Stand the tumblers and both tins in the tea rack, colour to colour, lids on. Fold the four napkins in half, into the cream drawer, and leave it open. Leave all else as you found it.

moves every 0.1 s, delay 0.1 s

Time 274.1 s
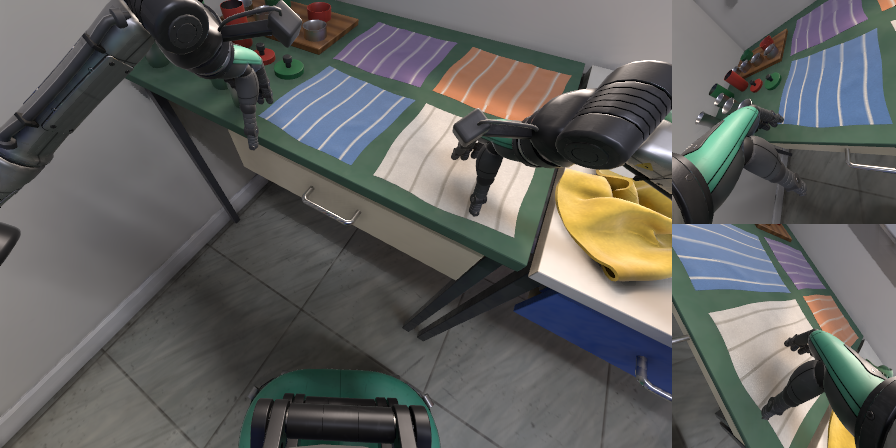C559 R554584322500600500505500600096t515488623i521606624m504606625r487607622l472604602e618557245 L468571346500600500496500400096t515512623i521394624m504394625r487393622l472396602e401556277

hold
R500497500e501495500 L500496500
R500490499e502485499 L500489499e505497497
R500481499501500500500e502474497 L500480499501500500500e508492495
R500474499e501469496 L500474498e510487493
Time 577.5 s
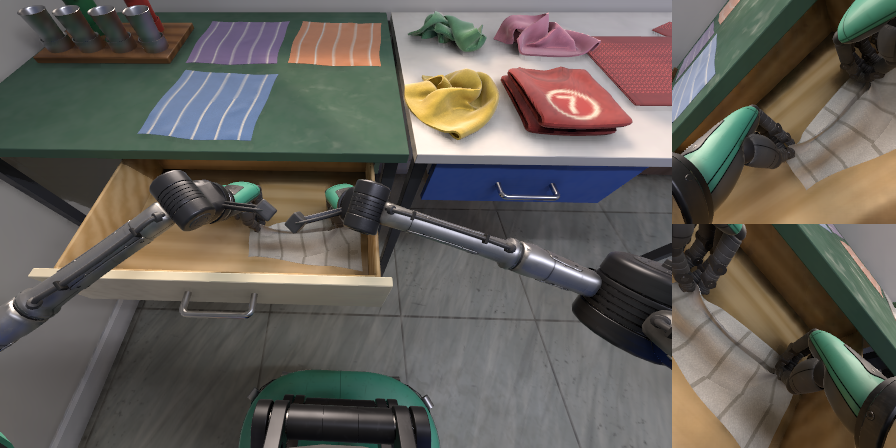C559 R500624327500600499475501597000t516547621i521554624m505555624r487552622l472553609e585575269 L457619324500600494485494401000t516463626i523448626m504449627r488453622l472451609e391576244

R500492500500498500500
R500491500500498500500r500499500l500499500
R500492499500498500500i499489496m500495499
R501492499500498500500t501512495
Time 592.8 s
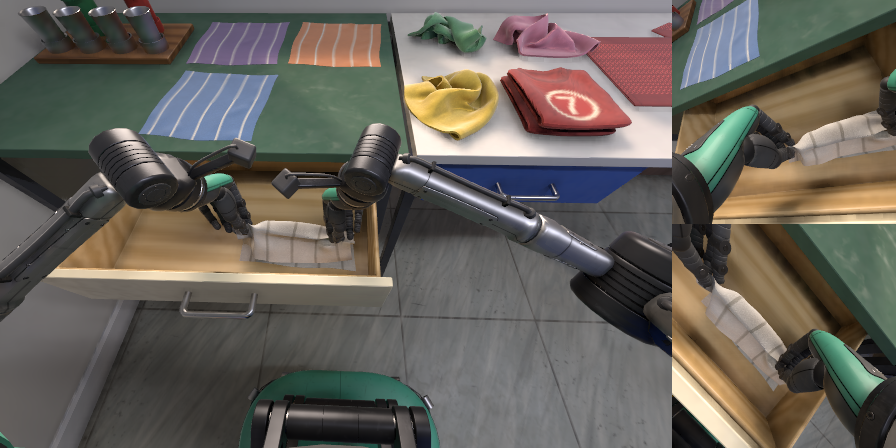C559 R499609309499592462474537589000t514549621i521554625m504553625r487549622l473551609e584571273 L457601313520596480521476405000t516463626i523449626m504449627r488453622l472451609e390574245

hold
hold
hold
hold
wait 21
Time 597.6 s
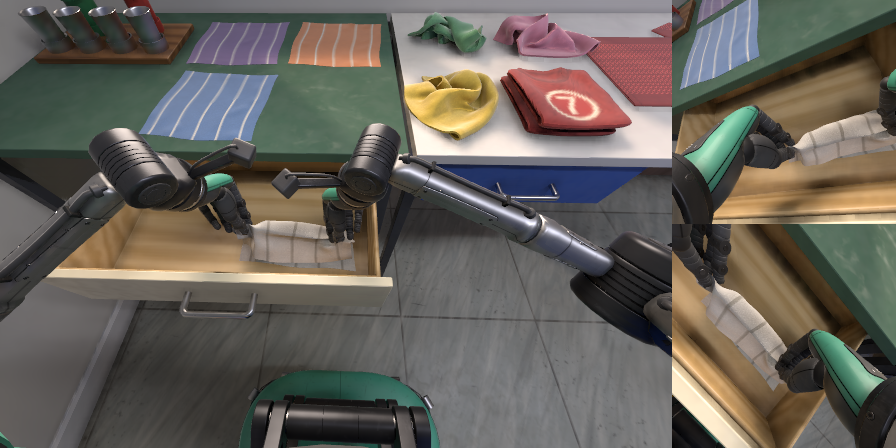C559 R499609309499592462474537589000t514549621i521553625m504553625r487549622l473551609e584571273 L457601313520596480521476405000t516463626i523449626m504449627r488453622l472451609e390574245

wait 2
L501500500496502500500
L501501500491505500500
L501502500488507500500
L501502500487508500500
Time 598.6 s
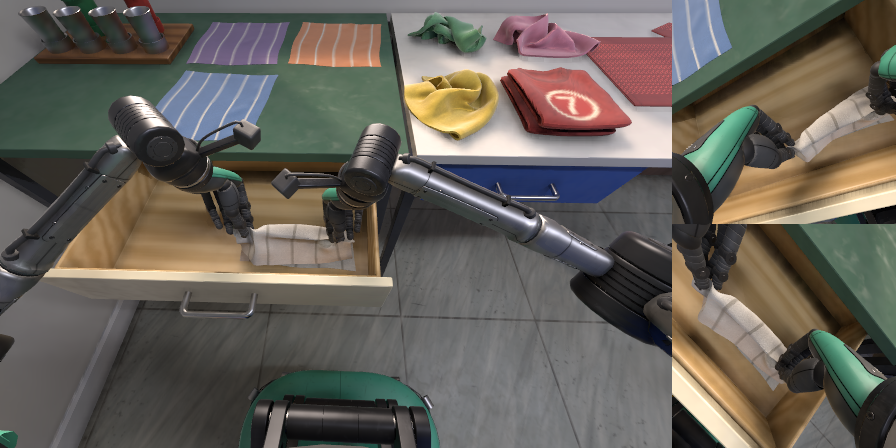C559 R499609309499592462474537589000t514549621i521553625m504553625r487549622l473551609e584571273 L457602312515587453506452413000t516463626i523449626m504449627r488453622l472451609e394575253

L501503499488507500500e500488517
L501502499489506500500e500489515
L500501500
L500500500498502500500
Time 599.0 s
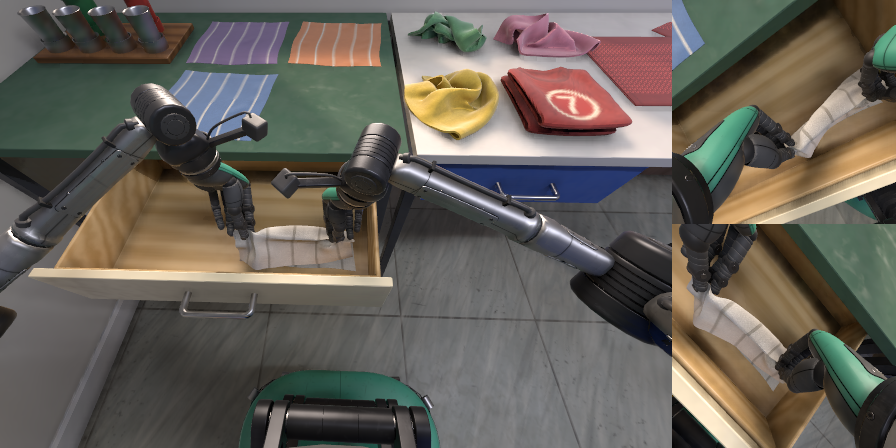C559 R499609309499592462474537589000t514549621i521553625m504553625r487549622l473551609e584571273 L458603311510578438498438421000t516463626i523449626m504449627r488453622l472451609e395570260

hold
hold
hold
hold
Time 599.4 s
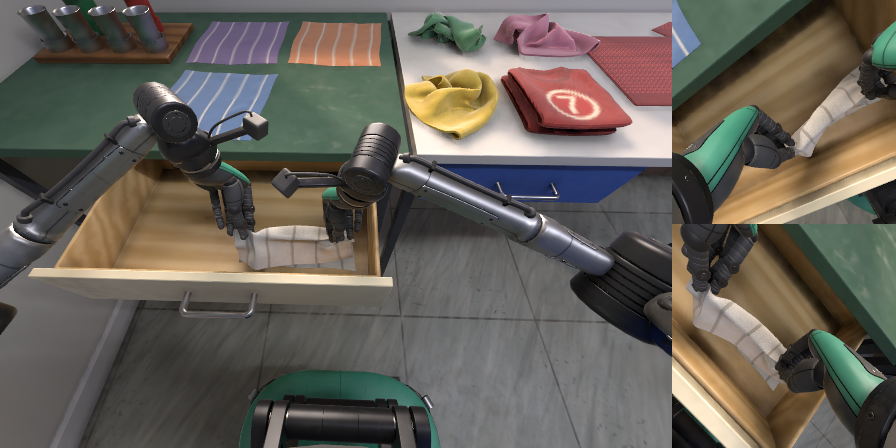C559 R499609309499592462474537589000t513549621i521553625m504553625r487549622l473551609e584571273 L457603311509578438498438422000t516463626i523449626m504449627r488453622l472451609e395570261

hold
Rt504511495
hold
Ri499488495m501496498r500502500l500502500
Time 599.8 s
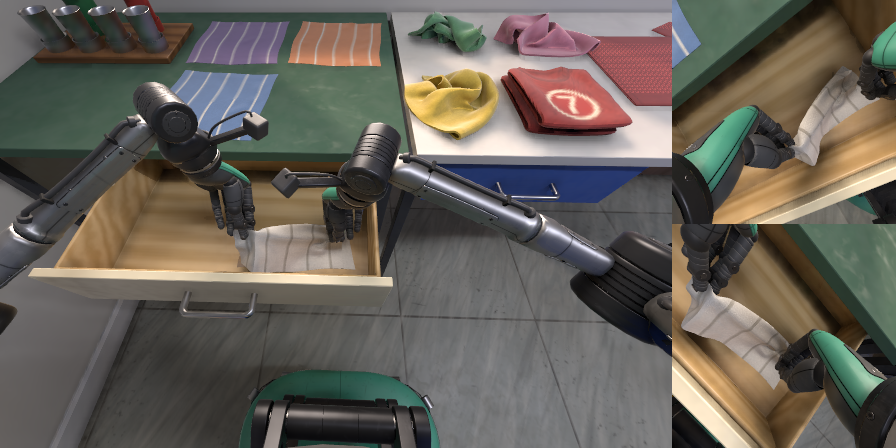C559 R499609309499592462474537589000t514549620i521553625m504552624r487549622l473551609e584571273 L457603311509578438498438422000t516463626i523449626m504449627r488453622l472451609e395570261

hold
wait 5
R500500500501500500500
R500500503502501500500t503509496i499490496m500497498r500501500l500501500
R499502505503502499500t502499500i499496498m500501499r500504500l500504500
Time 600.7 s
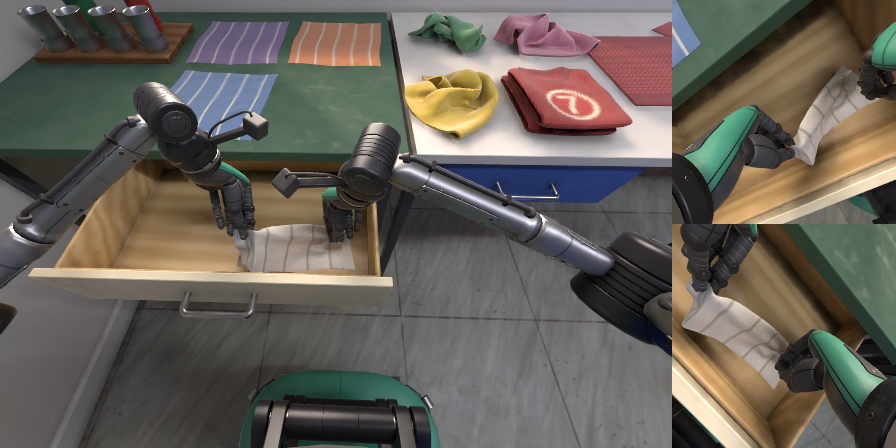C559 R499609309499593462474536590000t514549620i521553625m504552625r487551622l473553609e584571272 L457603311509578438498438422000t516463626i523449626m504449627r488453622l472451609e395570261

R498503508505503499500t501486503i500506500m500508500r500510500l499509500
R497504509506504499500t501487504i500504500m500505501r500506500l500506500
R497505511507504499500t501484503i500508500m500508501r500508500l500508500
R497507511507504498500t500493502i499504501m500504501r500503500l500504500
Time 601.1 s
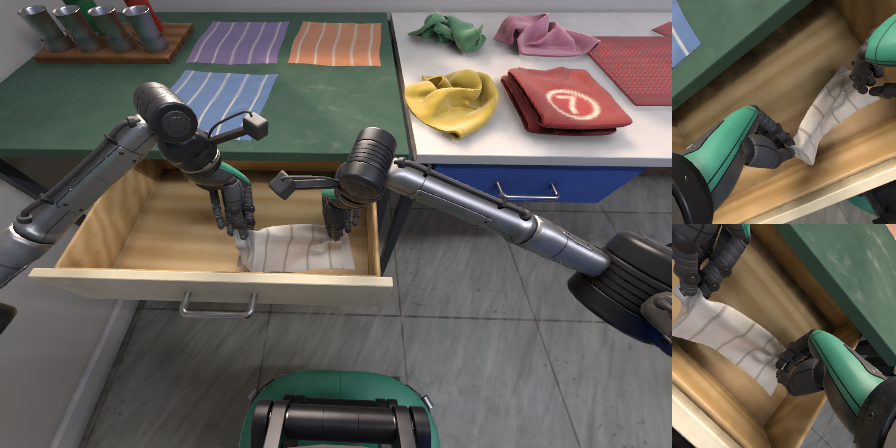C559 R499610312499595468478531592003t515539623i522557625m504558625r487558622l472560609e583572273 L457603311509578438498438422000t516463626i523449626m504449627r488453622l472451609e395570261

R497508512507503498500t500491500i499508500m500508500r500508500l500508500
R497509512507503499500t500497500i500502500m500502500r500503500l500503500
R497510513507502500500t500493500i500506500m500506500r500507500l500507500
R498512512507502500500t500498500i500502500m500502500r500502500l500502500
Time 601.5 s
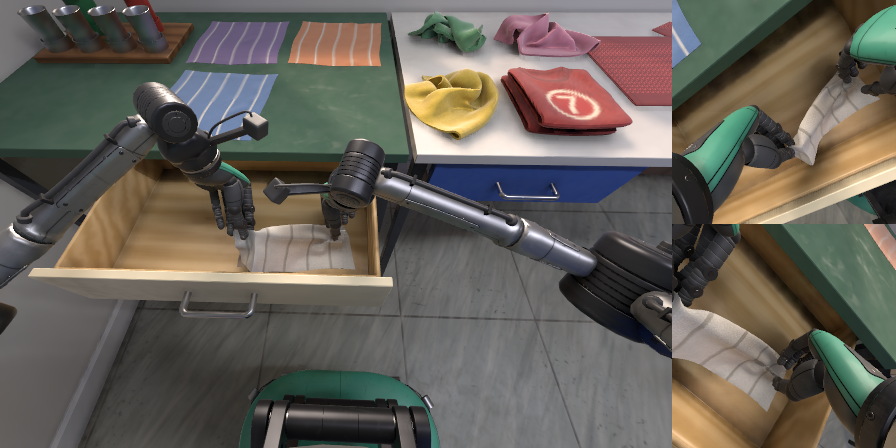C559 R497613317499597477483523596021t515529624i521565625m504565625r487565622l472567609e581572273 L457603311509578438498438422000t516463626i523449626m504449627r488453622l472451609e395570261

R499510510506501500500t500495500i500505500m500505500r501504500l500505500
R499507506504500500500
R500503504503500500500
Rr500501500
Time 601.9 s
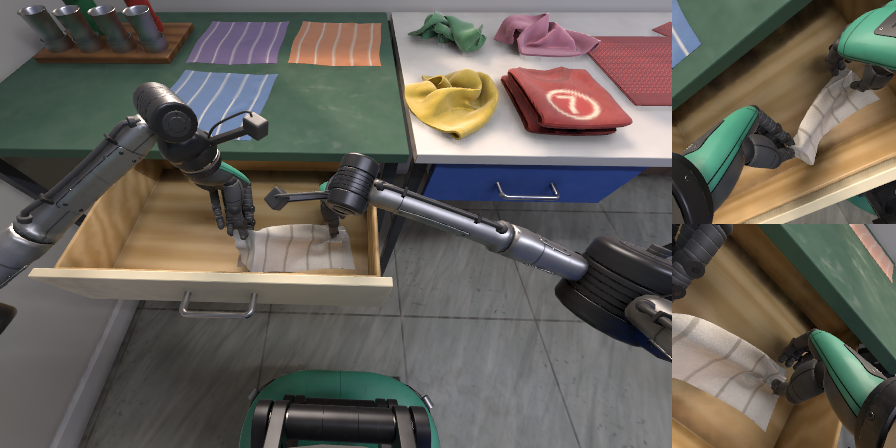C559 R497617322499599484484515598030t515524624i521569625m504569625r488570622l472572609e581574273 L457603311509578438498438422000t516463626i523449626m504449627r488453622l472451609e395570261

hold
hold
hold
R499504499501501500500l500499500
R499508498502501500500t500501500i500499500
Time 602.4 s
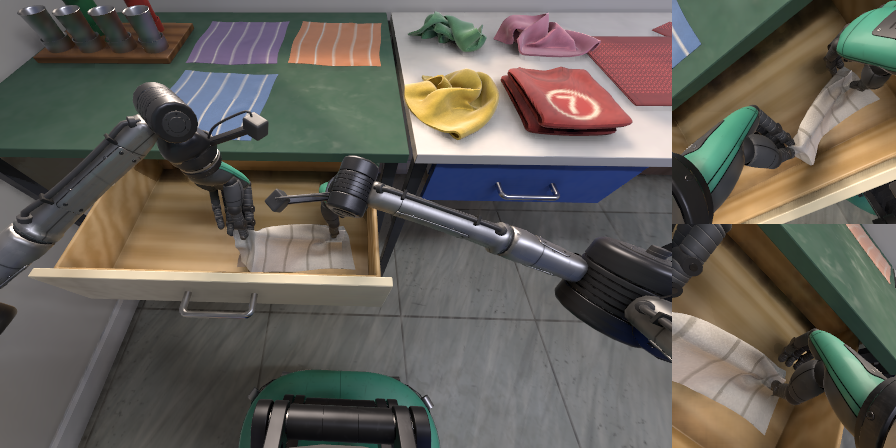C559 R497618322499599486485514598032t515523624i521570625m504570625r488571622l472573609e581574272 L457603311509578438498438422000t516463626i523449626m504449627r488453622l472451609e395570261

R498511498503501500500
R499510498504501500500r500499500e500502498
R499510498504502500500m500499500
R499509498504502499500
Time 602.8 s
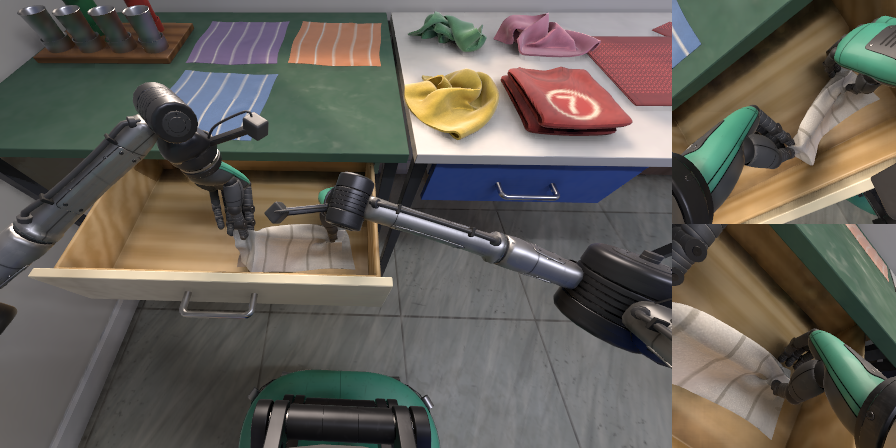C559 R496623322499600491487509599031t515524624i521569625m504570625r488570622l472572609e581575271 L457603311509578438498438422000t516463626i523449626m504449627r488453622l472451609e395570261

R499508499503501500500
R499505500502501500500
hold
hold
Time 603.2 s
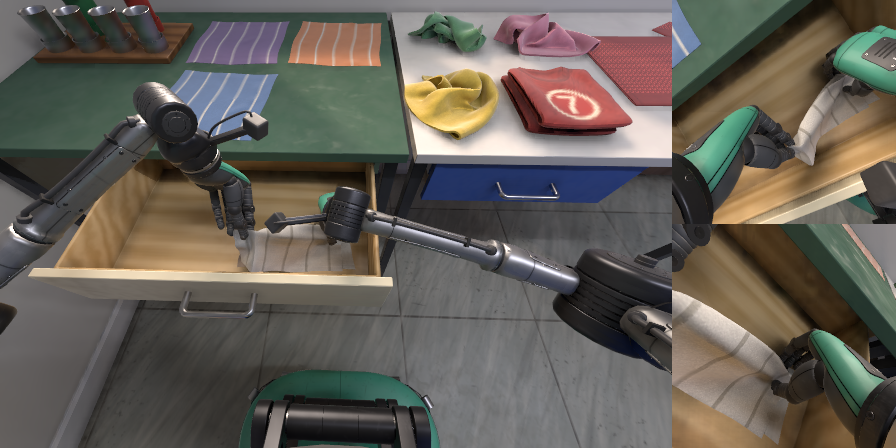C559 R496625322499600494488506599030t515524624i521569625m504569625r488570622l472572609e580576270 L457603311509578438498438422000t516463626i523449626m504449627r488453622l472451609e395570261

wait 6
Rt500504500i500496500m500496500r500496500l500496500
Rt501506499i500497499m500498499r500494500l500494500
Rt501515496i500492498m500496498r500494500l500494500
Rt502521493i500489497m500494498r500496500l500495500
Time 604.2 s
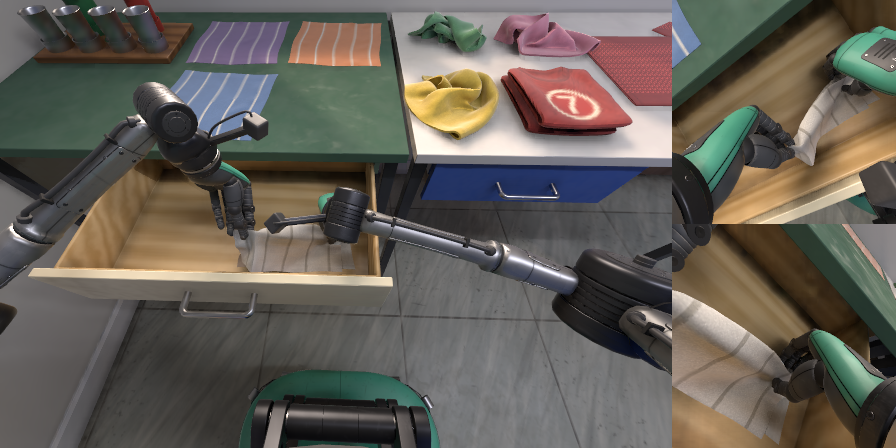C559 R496625322499600494488506599019t516532623i521565624m504566624r488564622l472567609e580576270 L457603311509578438498438422000t516463626i523449626m504449627r488453622l472451609e395570261

hold
Ri500494499m500496500r500498500l501498500
Rt500505499i499495499m500497500r500497500l501498500
Rt500506499m500497500r500497500l500497500
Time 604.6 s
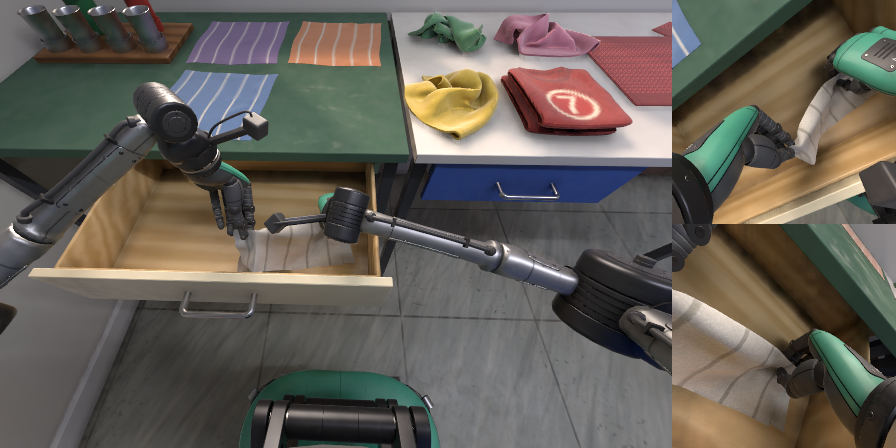C559 R496625322499600494488506599000t517544619i521558623m504561624r488562622l472563609e580576270 L457603311509578438498438422000t516463626i523449626m504449627r488453622l472451609e395570261

Rt501507498i500494498m500497499r500497500l500497500
Rt501508497i500492497m500496499r500497500l500497500
Rr500497500l500497500
Rt501508497
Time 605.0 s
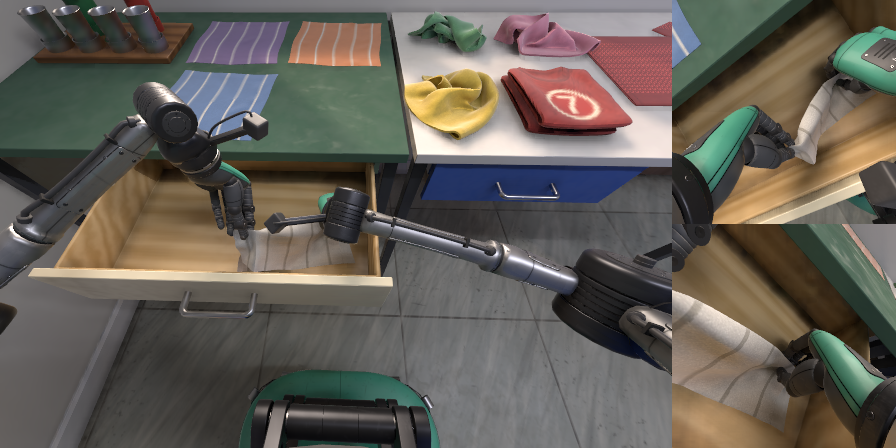C559 R496625322499600494488506599000t516545620i521559624m504559624r488557622l472559609e580576270 L457603311509578438498438422000t516463626i523449626m504449627r488453622l472451609e395570261

Ri500491497m500496499
Rt501509497
Rr500499500
Ri499490497l500499500
Rt501510496i499489497m500496499r500498500
Rl500498500
Ri499489496m501495498
Rt501512495i499488496r500499500l500498500
hold
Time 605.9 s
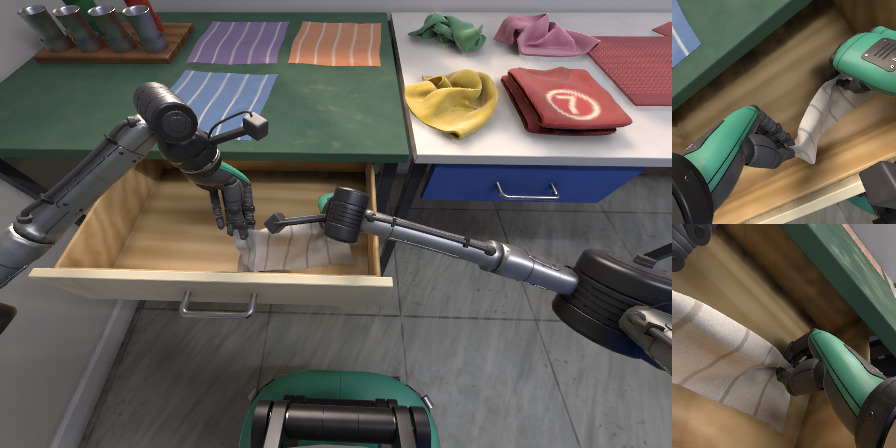C559 R496625322499600494488506599000t517545621i521558625m504557624r488554622l472556609e580576270 L457603311509578438498438422000t516463626i523449626m504449627r488453622l472451609e395570261

hold
Rm500495499r500499500
hold
Rm500495498
Rt501513495i499488496m500495498r500499500l500499500
hold
Ri499487495m500495498
Rt501514494m500494498r500499500l500499500
hold
Ri499486495
hold
hold
Rt501515494m500494497r500499500l501499500
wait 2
Rt501515493
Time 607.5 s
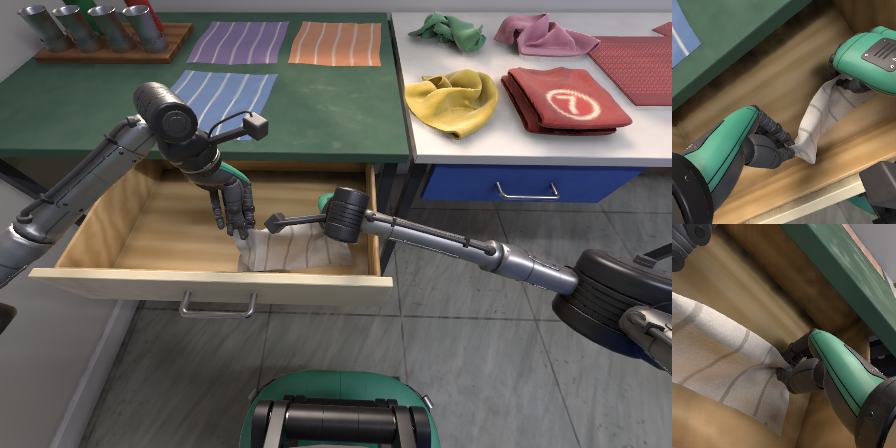C559 R496625322499600494488506599000t517545622i521558626m504556625r488550622l473552609e580576270 L457603311509578438498438422000t516463626i523449626m504449627r488453622l472451609e395570261

Ri499485494
Rm501493497
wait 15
R500498500 L499500499
R500495499499499500500 L499499499501502500500
R500492498498499500500 L498498499503503500500
R501490498 L498497500504504500500
R501489498498500500500 L498497500504505500500
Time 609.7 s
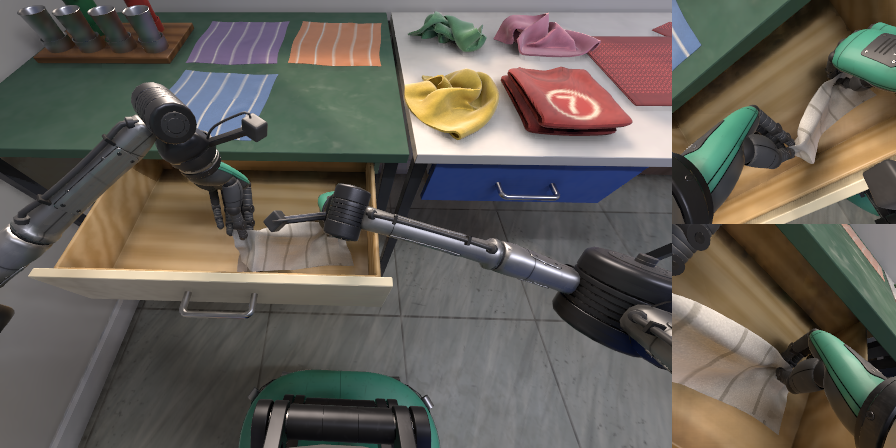C559 R496623321499600493488507599000t517545622i521558626m504555625r488550622l473552609e580576271 L457603311508579439496439421000t516463626i523449626m504449627r488453622l472451609e395570261

R500488498497500500500 L499497500504505500500
R500488497497499500500 L498497499505505500500
R500488497497499500500 L498497499505504500500
R501488497497500500500 L498496499504504500500
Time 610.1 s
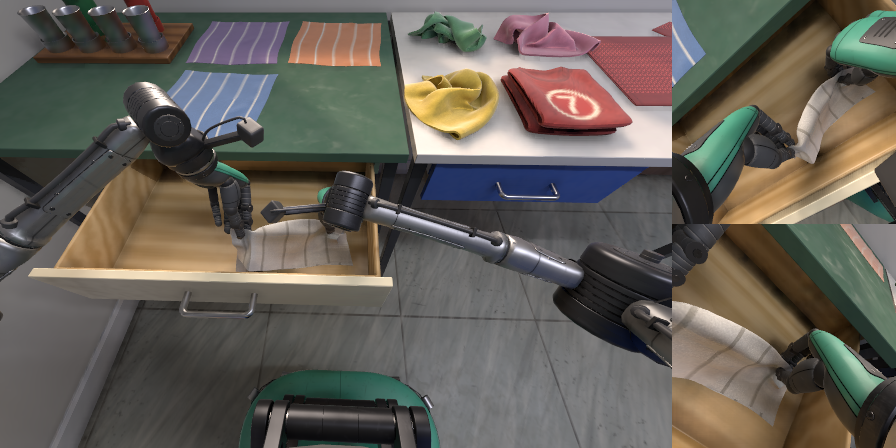C559 R496619320499599489487511599000t517545622i521558626m504555625r488550622l473552609e580575272 L456602311504583444491444417000t516463626i523449626m504449627r488453622l472451609e393569259

R500488498497500500500 L499496499504505500500
R500488498497499500500 L498496500504505501500
R500487497497499500500 L498496500504505501500
R501486496497499500500 L498495500504504500500
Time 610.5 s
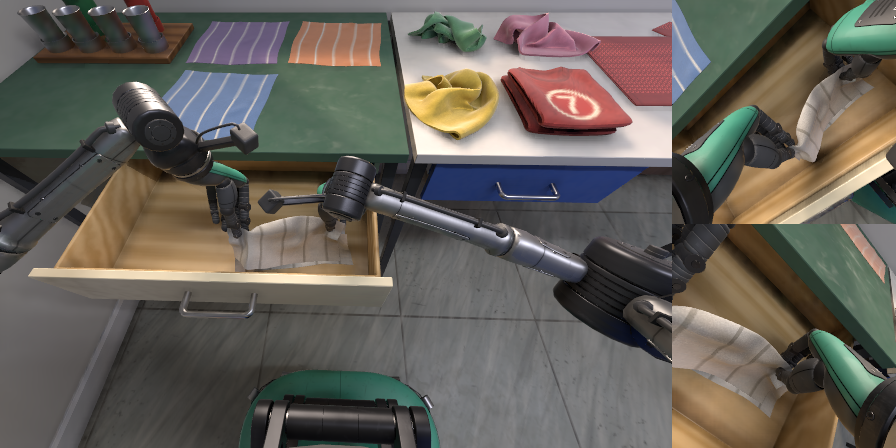C559 R496614319499599485487515598000t517545622i521558626m504555625r488550622l473552609e580574273 L455601311500586449485449415000t516463626i523449626m504449627r488453622l472451609e391567258

R500486495497500500500e500493505 L498494499504503499500
R501486495496500500500 L498493499504502499500
R501485495496500500500 L498494499504502499500
R501485494495499500500 L498494499504502499500
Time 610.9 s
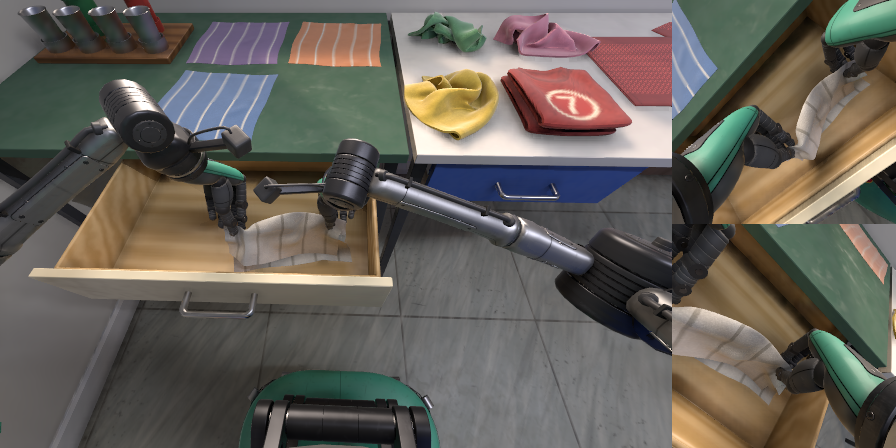C559 R496609317499598481486519597000t517545622i521558626m504555625r488550622l473552609e580572274 L454599311498589454481454413000t516463626i523449626m504449627r488453622l472451609e389566257

R501484493495499500500 L498494500503502499500
R501483493495499500500 L497494500503502500500
R500483493496500500500 L498493499503502499500
R500483493496500500500 L498492499504501499500
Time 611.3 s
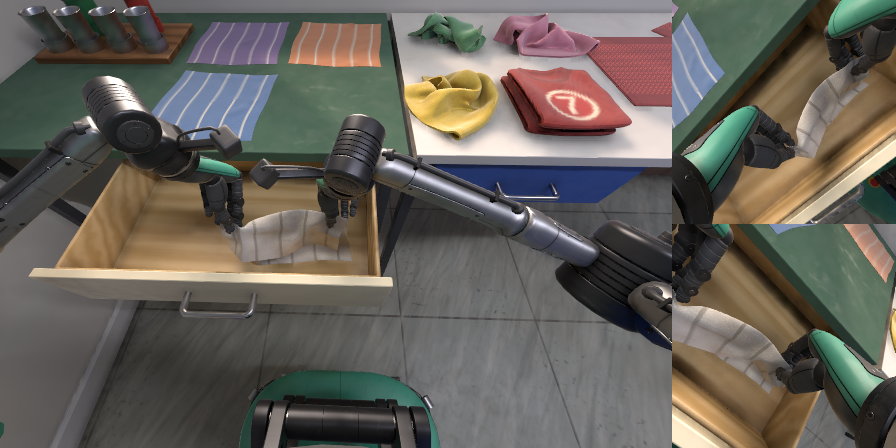C559 R497603315499597475485525596000t517545622i521558626m504555625r488550622l473552609e580570276 L453597311498591458478459412000t516463626i523449626m504449627r488453622l472451609e387564255

R500483494496500500500 L497492499503501499500
R500484493495499500500 L497492499503501500500
R501486493495499500500 L498493499503502499500
R501489495 L498494500503501499500
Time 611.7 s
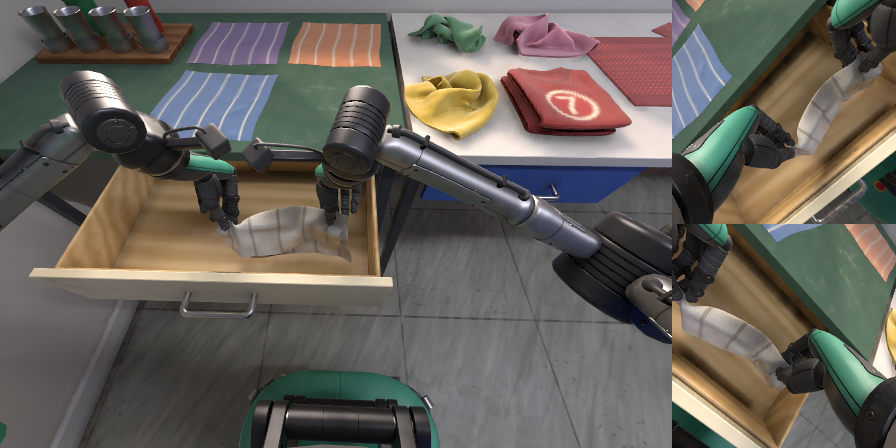C559 R497595311499595468485531594000t517545622i521558626m504555625r488550622l473552609e579568278 L452593311498593463476464410000t516463626i523449626m504449627r488453622l472451609e385562253

R501492497498500500500 L499496499
L500498499501500500500
R501498500
hold
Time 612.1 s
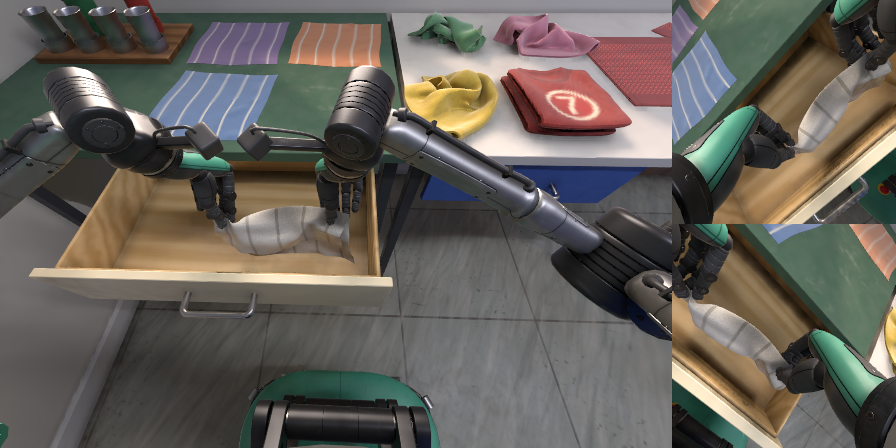C559 R497593310499594466484534593000t517545622i521558626m504555625r488550622l473552609e578568278 L452592311499594465475466409000t516463626i523449626m504449627r488453622l472451609e384561252

hold
hold
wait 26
R500495501 L500495501
R500490503 L501490503
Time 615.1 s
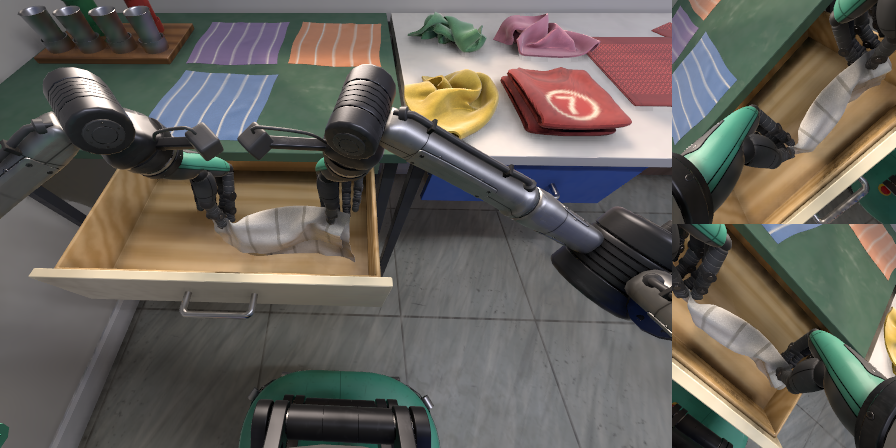C559 R497593310499594466484534593000t517545622i521558626m504555625r488550622l473552609e578568278 L452592311499594465475466409000t516463626i523449626m504449627r488453622l472451609e384561252

R500482505e498490507 L501482505
R500477506e500483511 L501477507
R501473509e502475513 L502474509
R502473511e504472513 L504474511
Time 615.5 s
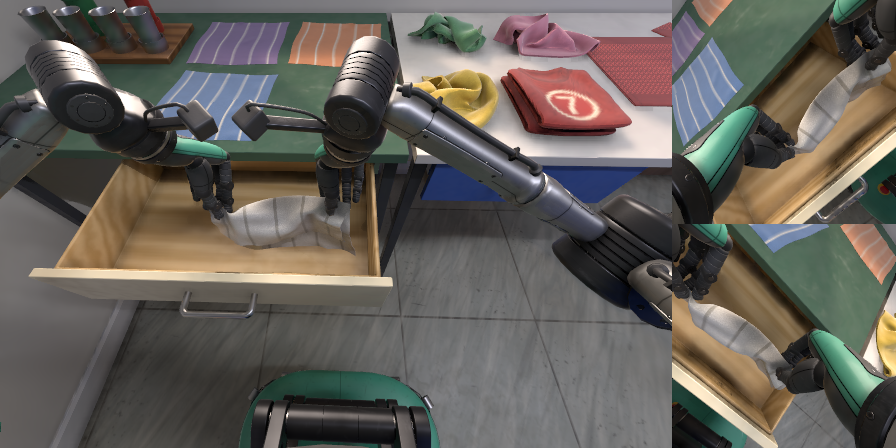C559 R497586312499594466484534593000t517545622i521558626m504555625r488550622l473552609e578564281 L452586313499594465475466409000t516463626i523449626m504449627r488453622l472451609e385561255

R504473513e505471511 L505474513
R505475513e506472509 L506476514e509491522
R508477515e507473507 L508478516e507485522
R510479517e507479504 L509480517e508483522
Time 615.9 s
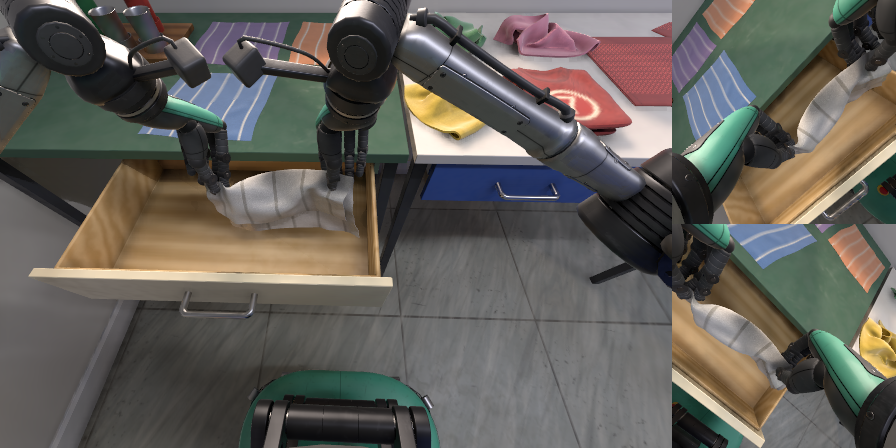C559 R499576317499594466484534593000t517545622i521558626m504555625r488550622l473552609e579552285 L454576318499594465475466409000t516463626i523449626m504449627r488453622l472451609e390559263

R512481519 L511481519e510484522
R513483521 L512482520e513487522
R513486521 L512484522e514487521
R513488522 L512487522e513486520
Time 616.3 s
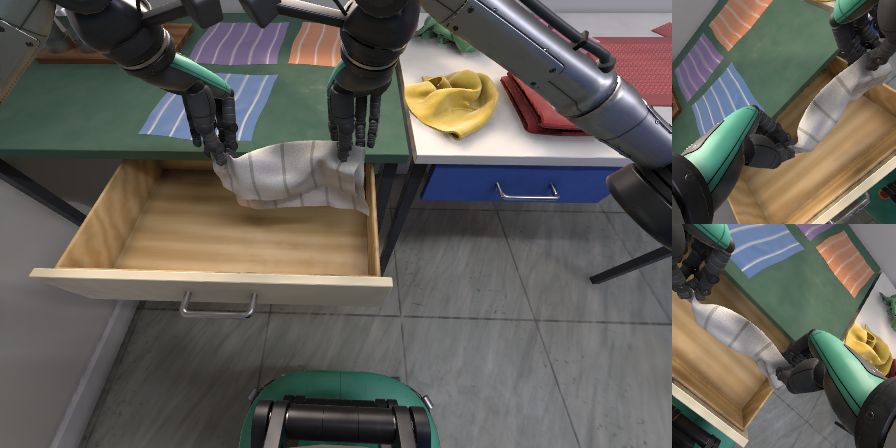C559 R504568325499594465484534593000t517545622i521558626m504555625r488550622l473552609e581545287 L459567326498594465475466409000t516463626i523449626m504449627r488453622l472451609e395552275

R512491524 L512490523e514488518
R511495525 L512495524
R510497527 L511497526
R509501528 L509501527
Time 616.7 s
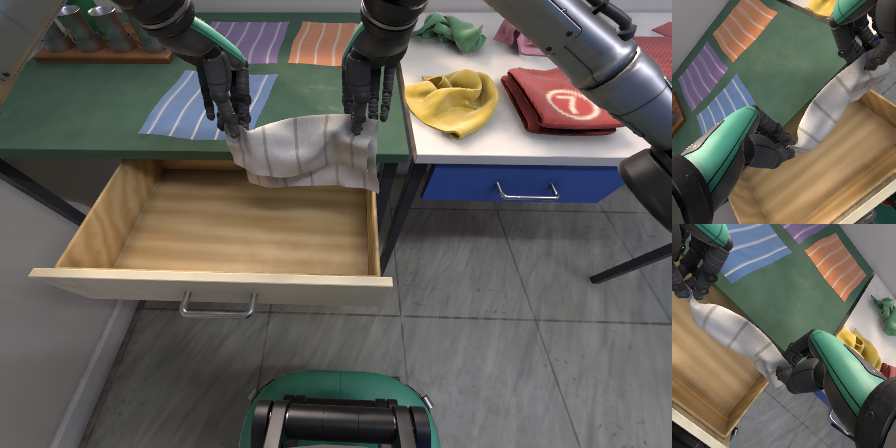C559 R508565334499594465484534593000t517545622i521558626m504555625r488550622l473552609e581542288 L463564335498594465475466409000t516463626i523449626m504449627r488453622l472451609e400549280

R508502529 L507502527
R508504529 L506504527
R506507527 L506506526
R505510525 L506508526
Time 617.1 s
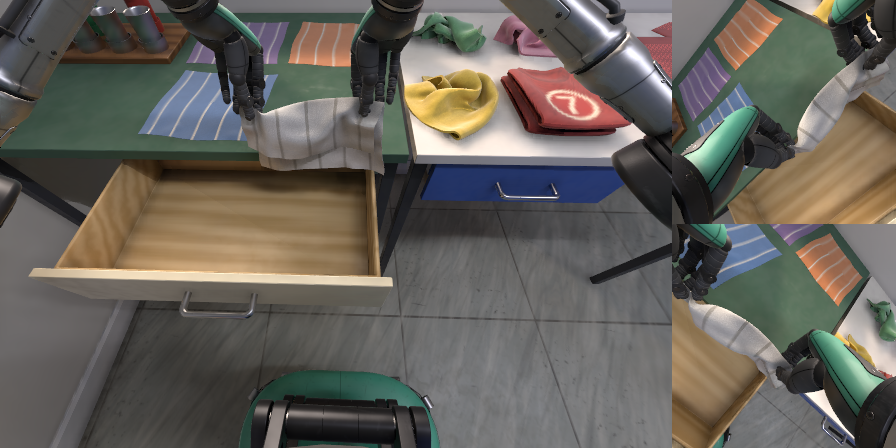C559 R512566345499594465484534593000t517545622i521558626m504555625r488550622l473552609e578541289 L466565346499594465475465410000t516463626i523449626m504449627r488453622l472451609e407547286

R503513525 L505512525
R503515525 L503516524
R502517524 L501517523
R501516523 L501516522
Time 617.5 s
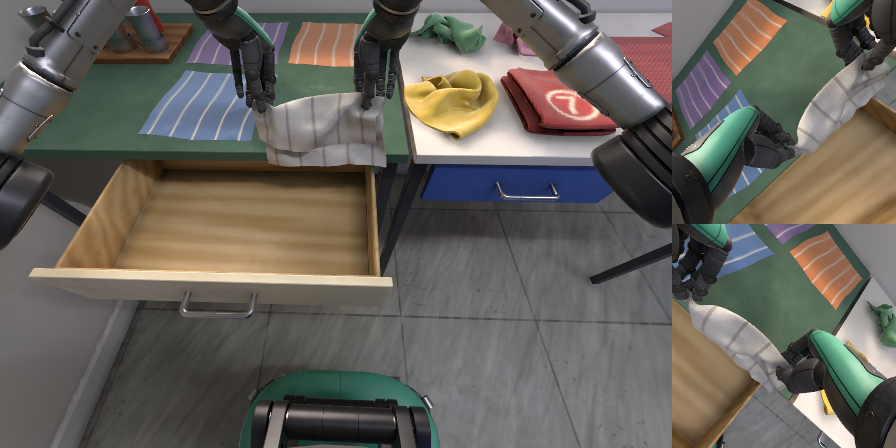C559 R513571356499594465484534593000t517545622i521558626m504555625r488550622l473552609e574541290 L468570356498594465475465410000t516463626i523449626m504449627r488453622l472451609e414547289

R501515521 L501515521
R502513519 L501514518
R501510513 L501511514
R501506508 L500507509
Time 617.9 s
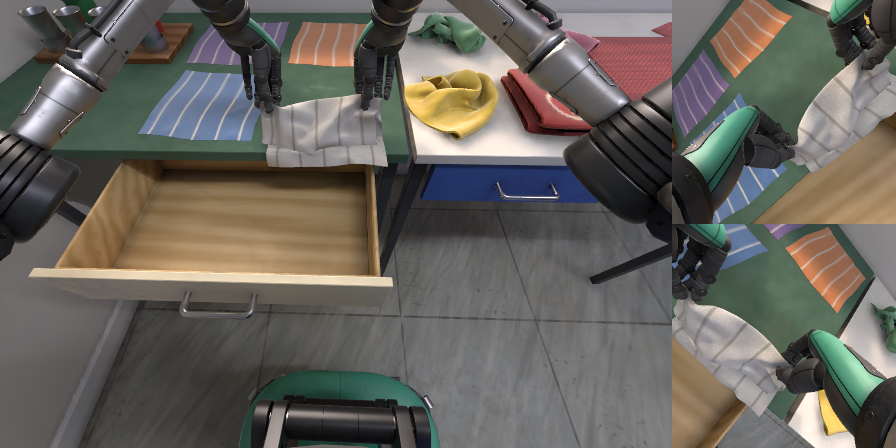C559 R514577365499594465484534593000t517545622i521558626m504555625r488550622l473552609e568541292 L469576365499594465475466409000t516463626i523449626m504449627r488453622l472451609e419547292

R500502503 L500503504
hold
R500499500501500500500
hold
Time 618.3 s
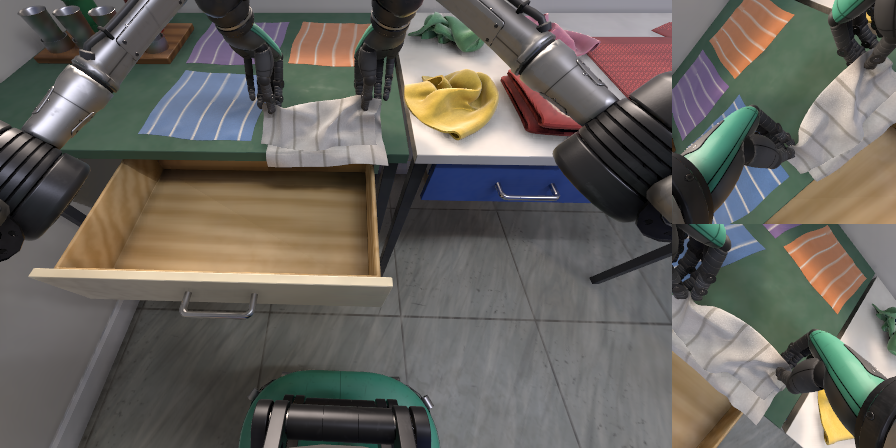C559 R514579367499594465484534593000t517545622i521558626m504555625r488550622l473552609e566541292 L469578367499594465475466409000t516463626i523449626m504449627r488453622l472451609e421547292

hold
hold
R499501501 L500501502
R498504503 L500503505
R499506504 L500506507
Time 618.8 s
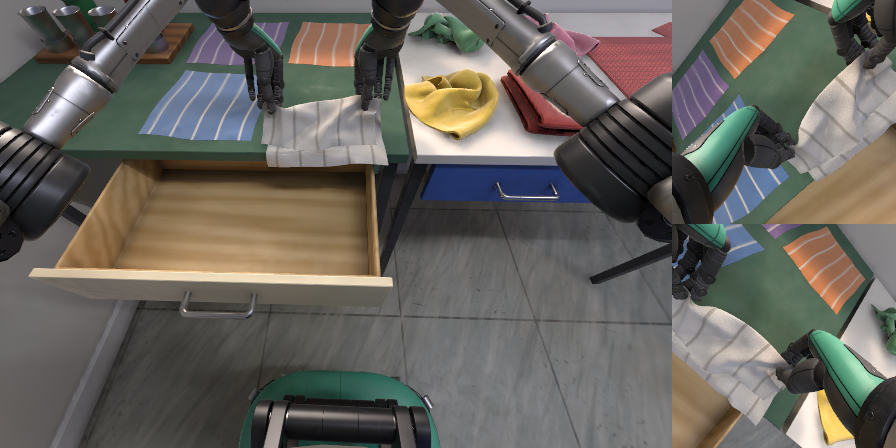C559 R514579367499594466484533593000t517545622i521558626m504555625r488550622l473552609e566541292 L469578367499594465475466409000t516463626i523449626m504449627r488453622l472451609e421547292

R500508505 L500507508
R500508506 L500508509
R499508506 L501508510
R500508506 L501509509
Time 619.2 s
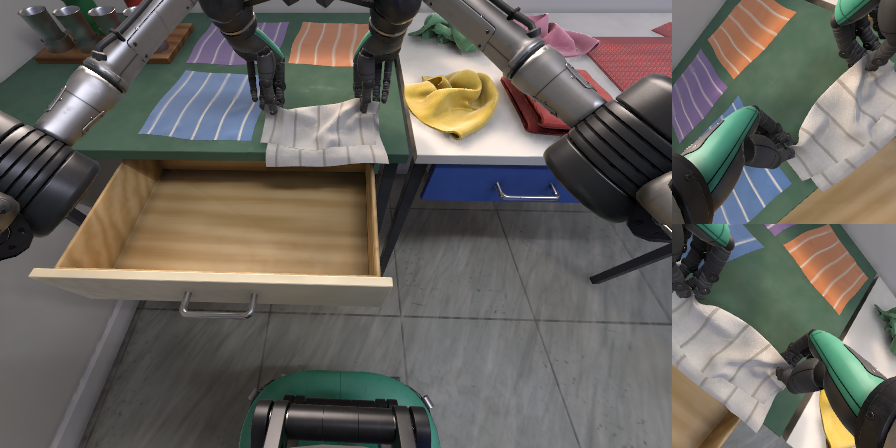C559 R514582369499594466484534593000t517545622i521558626m504555625r488550622l473552609e564541292 L469581371499594465475466409000t516463626i523449626m504449627r488453622l472451609e424547293

R501509506 L500508508501501500500
R501509506 L500508507
R501508505 L500507507
R500506504 L500506506500500499500
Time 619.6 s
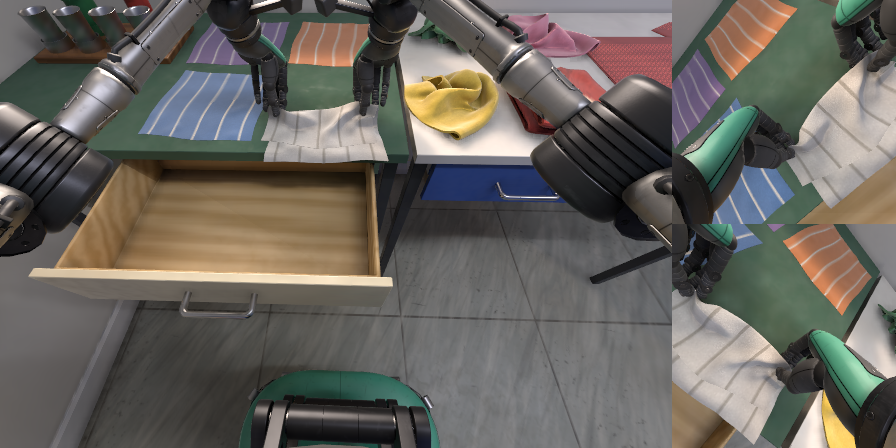C559 R514585372499594466484534593000t517545622i521558626m504555625r488550622l473552609e561541292 L469585374498594465474466409000t516463626i523449626m504449627r488453622l472451609e427547294

R500504503 L500503504
L500501502
hold
hold
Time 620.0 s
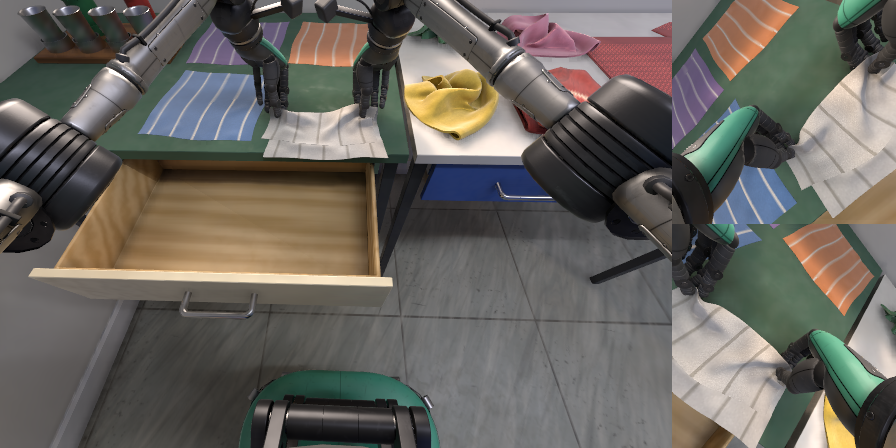C559 R514587373499594466484533593000t517545622i521558626m504555625r488550622l473552609e559541293 L469587376499594465474466410000t516463626i523449626m504449627r488453622l472451609e429546295

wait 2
Rt501512494i499487495m500495497r500501500l500501500 Lt501474490i497514495m500507496r500499500l500499500
Rt500503498i499493497m500499498r499505500l499505500 Lt500486494i498504497m500500497r499494500l499495500
Rt499491502i500501499m500504500r499510500l500507500 Lt499500498i498492501m500492499r500488500l499487501
Rt499488503i500504500m500506501r500510500l500506500 Lt499505499i498491499m501491499l501490500
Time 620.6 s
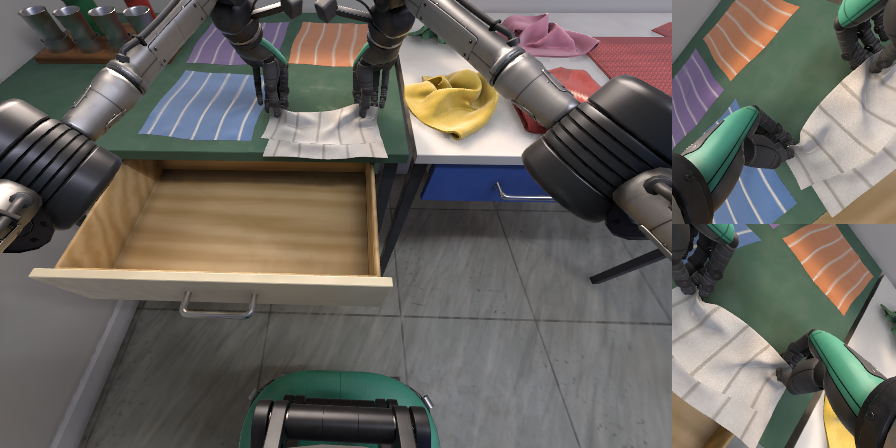C559 R514587373499594466484533593000t516544622i521558626m504556625r487553622l472555609e559541293 L469587376499594465474466409000t515462625i523448626m504447625r487449622l471448609e429546295

Rt499487503m500505501l500506500 Lt500508500i498491499m500492500r500492500l501492500
Rt499494501i500503500l500505500 Lt500506500i499495499m500496500r500496500l501496499
Lt500502500l500497500
hold
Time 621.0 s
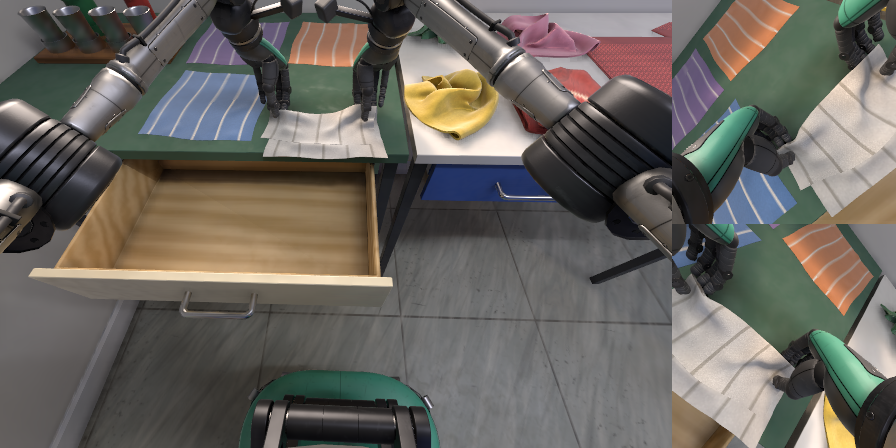C559 R514587373499594466484533593015t515532625i521561625m504562626r488562622l472563609e559541293 L469587376499594465474466409015t515468624i521438625m504438625r487439622l472437609e429546295

Rt500496500i500504500m500504500r500505500l500505500 Lt500506500i500495500m500494500r500493500l500493500
Rt500494500i500506500m500506499r500506500l500506500
hold
Rm500502500
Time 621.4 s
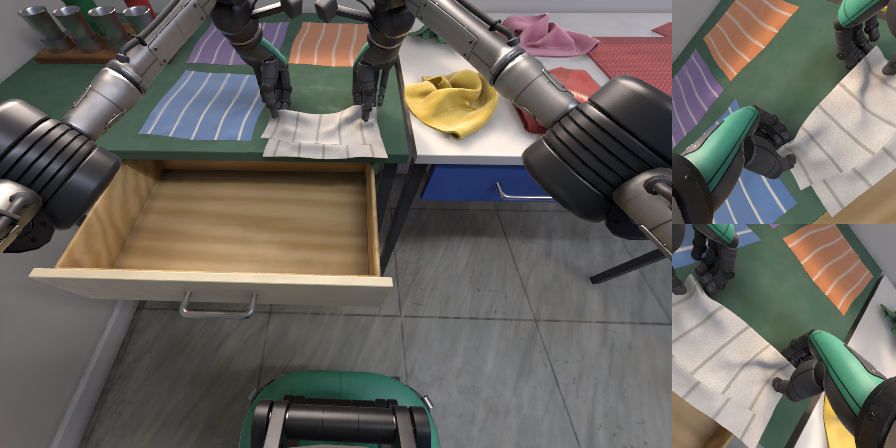C559 R514587373499594466484533593024t515528624i521566625m504566625r488567622l472568609e559541293 L469587376499594465474466409025t515473624i521434625m504433625r487433622l472431609e429546295

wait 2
R500498500t500498500i500502500m500502500r500502500l500503500 L500499500t500502500i500498500m500498500r500498500l500498500
R500496500 L501497500
R499495500 L501496500
hold
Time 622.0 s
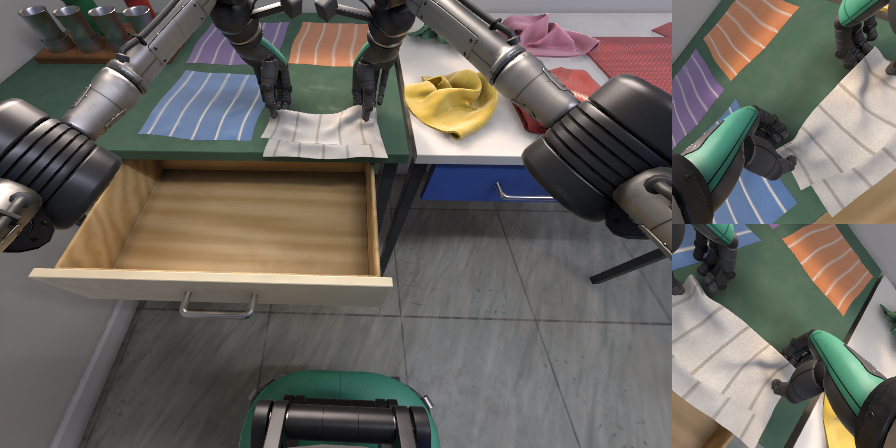C559 R514587373499594466484533593029t515525624i521569625m504569625r488569622l472572609e559541293 L469586376499594465474466409029t515475624i521432625m504431625r487430622l472429609e429546295

hold
L500499500
hold
R501499499 L500498499
R503493497501501500500 L500493497501499501500
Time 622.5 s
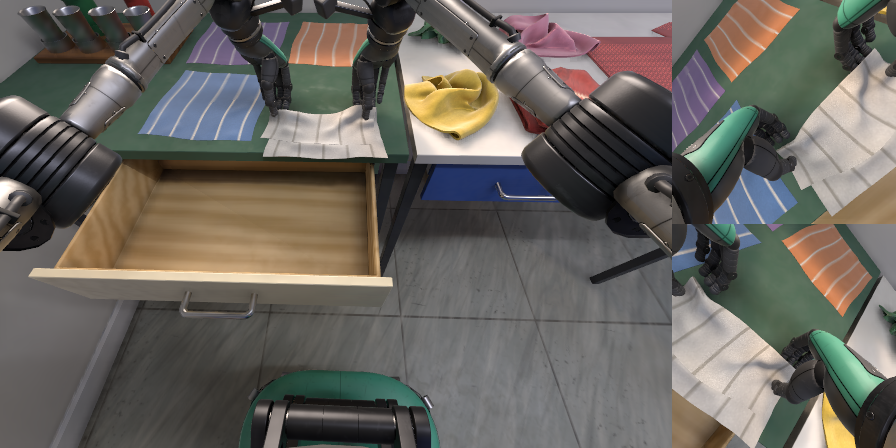C559 R514586373499594466484533593030t514525624i521569625m504569625r488570622l472572609e559541293 L469586376499594465474466409030t515476624i521431625m504430625r487430622l472428609e429546295

R505487495503502500500 L500486494503497501500
R506480493505503500500e524497498 L499478490505495502500
R506477490506504499500l500499500 L499475486507494502500i500499500r500501500
R505478486510503499500 L498478483511495501500i500500501m500501500e470503489
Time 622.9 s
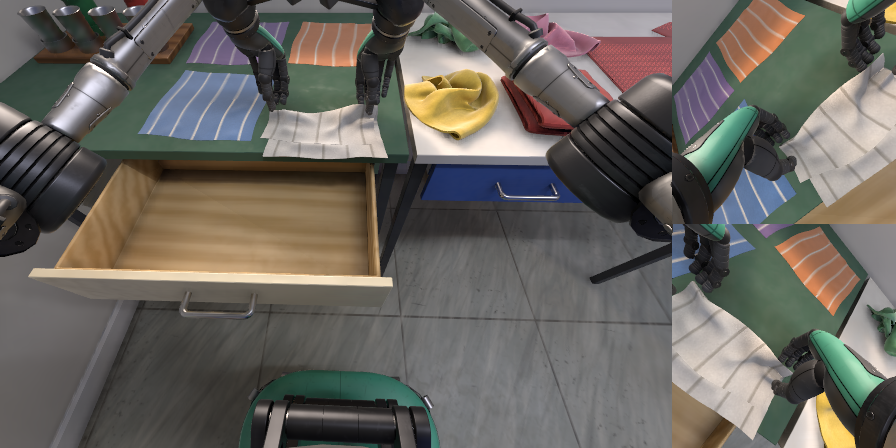C559 R516581372498596471487529595030t514525624i521569625m504569625r488570622l472572609e565541292 L469580374499595470479471407030t515476624i521431625m504430625r487430622l472428609e425546294

R504484482514502499500i500499500m500499500 L498484481514497500500i500499500m500499500l500501500
R503492479516500499500 L498492478515499500500t501496500i500502500m500501500
R501497477516500500500i500501500r500499500 L500497477516500500500t500499500i500501500
R500500477516500500500t501501500i500499500 L499501477516500499500t500497500i500503500
